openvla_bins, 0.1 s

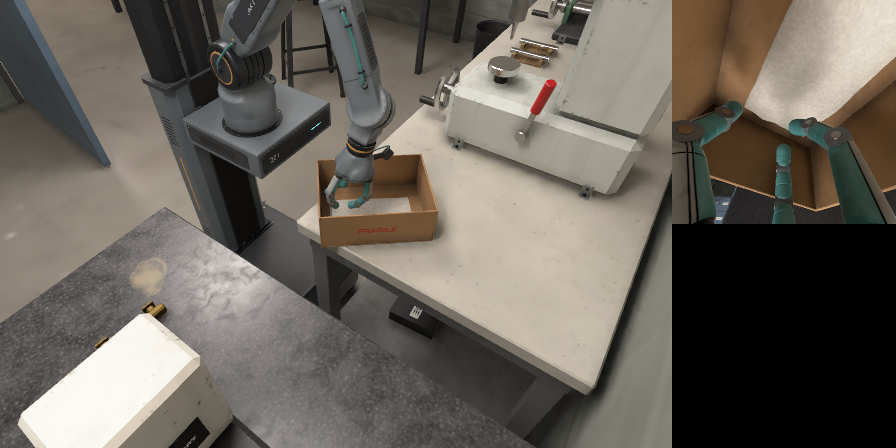R 23 -56 1018, -18 68 71, 5 73 -68, 52, tips 0 -60 146, 13 7 146, -23 13 147. Camera 771, -3 -68 -73

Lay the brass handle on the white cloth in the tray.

130 125 124 128 131 125 93 128 128 128 128 128 128 128 128 128
